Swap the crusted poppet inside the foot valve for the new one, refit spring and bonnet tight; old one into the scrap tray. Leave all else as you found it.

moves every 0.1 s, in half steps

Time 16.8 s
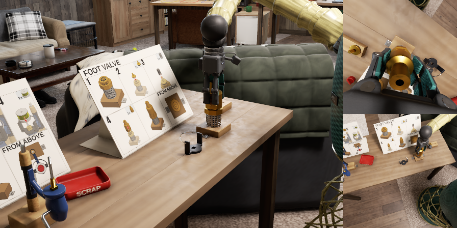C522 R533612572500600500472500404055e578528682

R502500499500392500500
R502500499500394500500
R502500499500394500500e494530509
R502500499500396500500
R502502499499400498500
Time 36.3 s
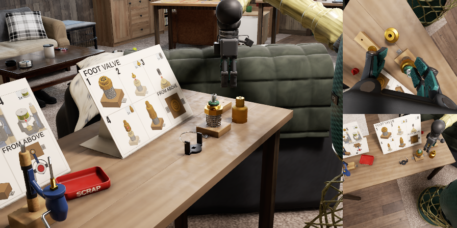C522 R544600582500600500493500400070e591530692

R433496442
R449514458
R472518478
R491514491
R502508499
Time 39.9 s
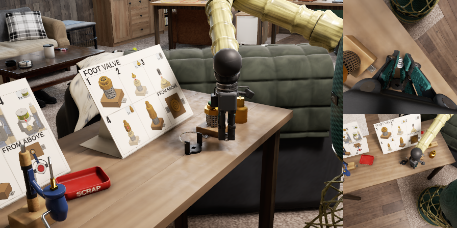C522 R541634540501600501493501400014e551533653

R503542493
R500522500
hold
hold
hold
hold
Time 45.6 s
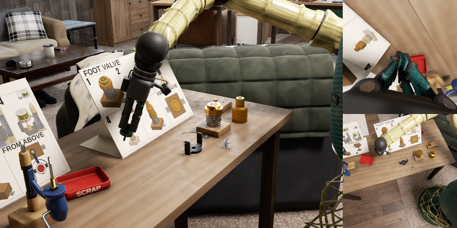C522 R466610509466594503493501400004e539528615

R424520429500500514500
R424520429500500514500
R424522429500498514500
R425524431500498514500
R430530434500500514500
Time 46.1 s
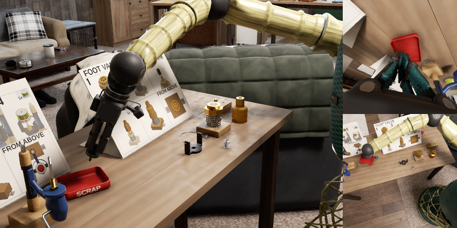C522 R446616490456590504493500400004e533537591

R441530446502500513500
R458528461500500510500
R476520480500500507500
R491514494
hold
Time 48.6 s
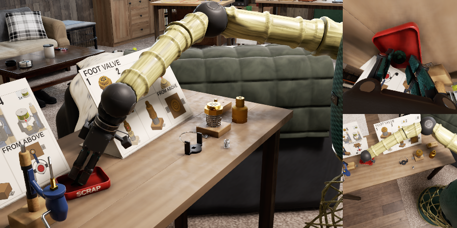C522 R438631485450587504493500400046e531549580

hold
hold
hold
hold
hold
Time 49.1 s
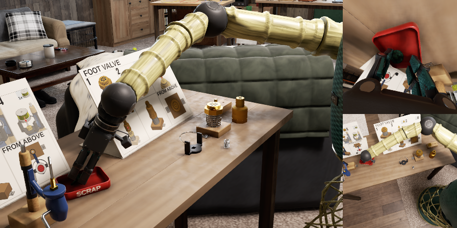C522 R438631485450587504493500400046e531549580

hold
R502482499
R503462500
R513446515500500497500
R527444532501500494500
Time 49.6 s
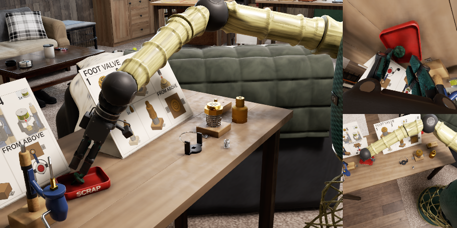C522 R440623487451587504493500400046e531545582

R543450555499500491500
R558460572499500491500
R566470583499500488500
R570476586499500488500
R569482588499500488500
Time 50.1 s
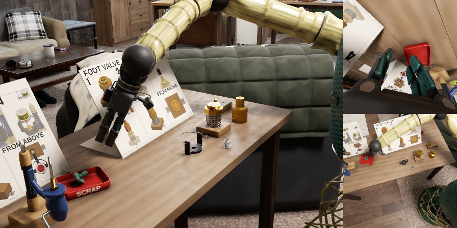C522 R455614507458591503493500400046e536533606

R571486587499500488524
R571488587501500487500e529486601
R570490586501500487500e530490596
R569492588500500486500
R571494587498500487500
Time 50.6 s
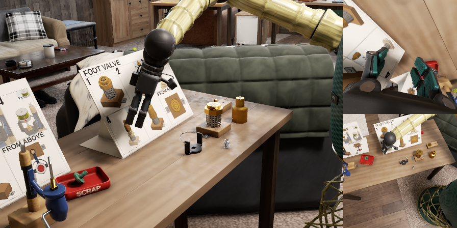C522 R474610531467594502493500400070e544527632

R571496587499500488500
R571496587501502487500
R571496587501502487500
R571498587501500487500
R571500587499500488500
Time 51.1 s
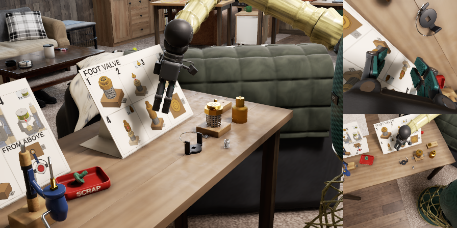C522 R492609555475597502493500400070e557526657

R571500587499500488500
R571502587501500487500e561516584
R571504587501500487500
R571506587499500488500
R572506586499500488500
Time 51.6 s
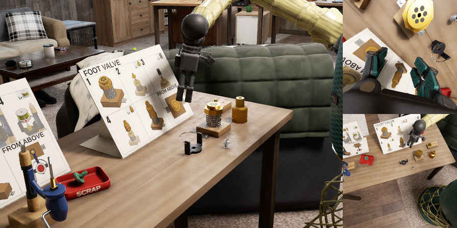C522 R510610579484599500493499400070e575529680

R571506584501500487500
R570508586501500487500
R571512587501500487500
R571514587499500488500e587544569
R570518586499500488500
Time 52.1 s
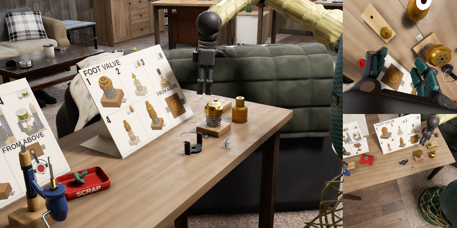C522 R529613602493600500493499400070e597537699

R567526582499500488500
R556532566500500490500
R539534546501500492500
R519528523
R506518508
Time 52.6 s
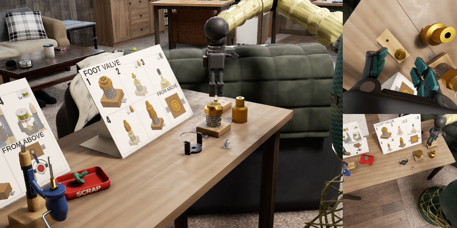C522 R539620615499600500493500400070e613547709

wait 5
R500500497
hold
hold
R499500498
hold
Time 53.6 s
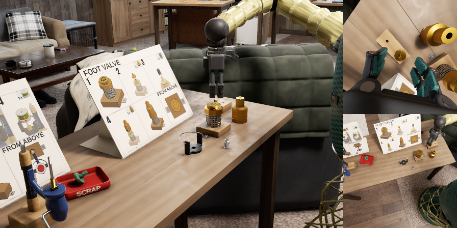C522 R539621615500600500493500400070e613547709

R499502498500500500460
R499512498500500500460
R499522498500500500460
R500532500500500500472
R500534500
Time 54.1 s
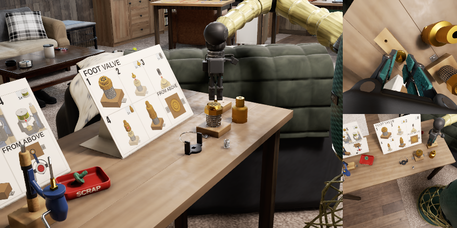C522 R539625615500600500493500400026e612548709

R502526499
R500512497
R500504500
R500500500
hold
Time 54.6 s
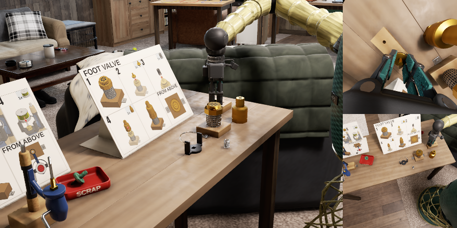C522 R539629615500600500493500400026e611549709

R500500500500500500474
hold
hold
R500498497
hold
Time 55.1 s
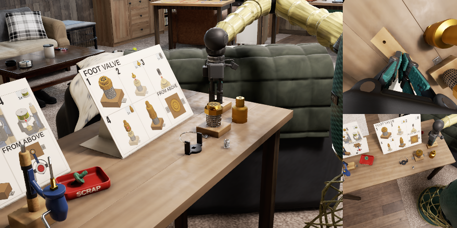C522 R539629615500600500493500400005e611549709

hold
hold
R500484500
R499468498
R500448493
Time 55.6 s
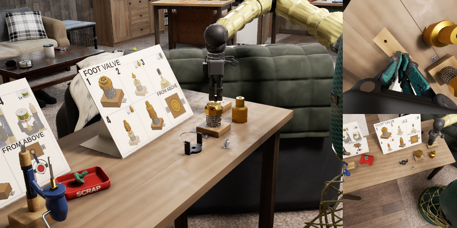C522 R539625615500600500493500400004e612548709

R497436482e494480492
R493430459
R490436436
R487444419
R487450412
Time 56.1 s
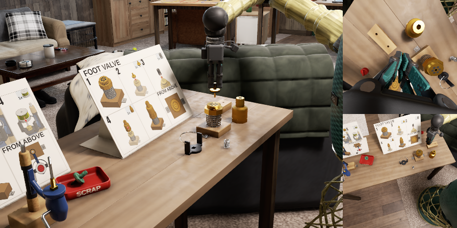C522 R537608600500600500493500400004e603538702

R487458409
R486464407
R485472405e429460437
R485482413500500500500e433470439
R490498434
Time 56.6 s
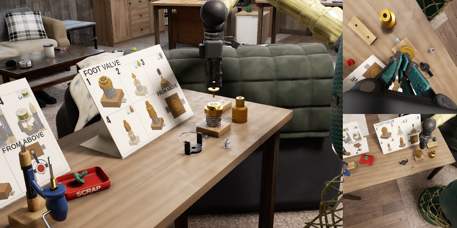C522 R533601576500600501493501400004e584525686

R493514459
R497516482
R499512496
hold
hold
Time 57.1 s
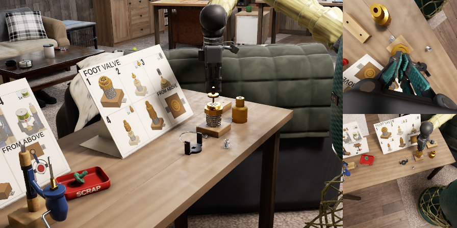C522 R533604572500600500493500400004e580525681

hold
R502502499
R502506499
R500508500
R500510500
R500510500
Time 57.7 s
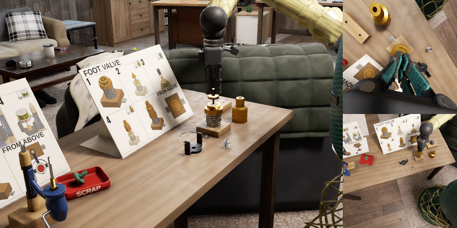C522 R533605572500600500493500400004e579525681

R500510500
R500510500
R500510500
R500510500
R499510498
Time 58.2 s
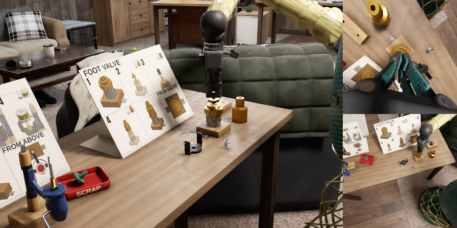C522 R533608572500600500493500400004e579526681

R499508498
R500508500
R500510500
R500510500
R499506498
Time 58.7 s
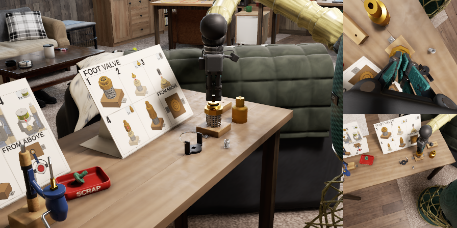C522 R533611572500600500493500400004e578527681

R499504498
hold
hold
R499500498
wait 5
R500500500500500500538
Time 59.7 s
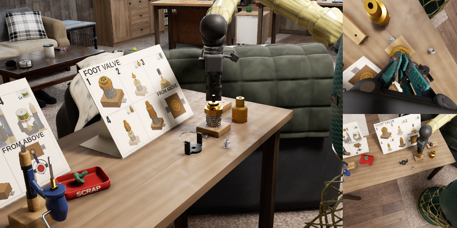C522 R533611572500600500493500400004e578527681

hold
hold
hold
hold
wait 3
R499486498
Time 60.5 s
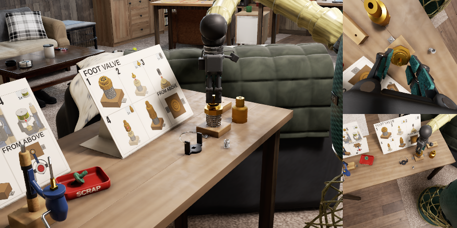C522 R533611572500600500493500400044e578527681

R500468497
R501452492
R505446482
R511466456
R515494431500500500526
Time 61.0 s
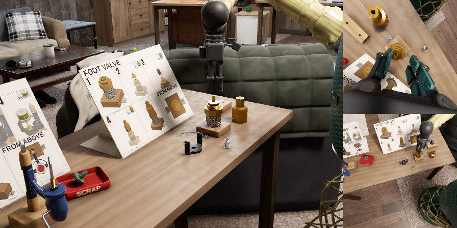C522 R534600568500600500493500400044e578522678

R518524417
R519544416
R518558421
R517568430
R514578439
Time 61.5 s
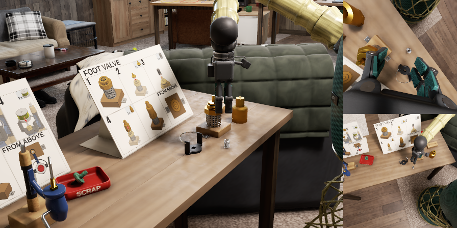C522 R539612547500600501493501400070e562520660

R510582452
R505572469
R504556485
R502532496e487522495
R500516500e494516502
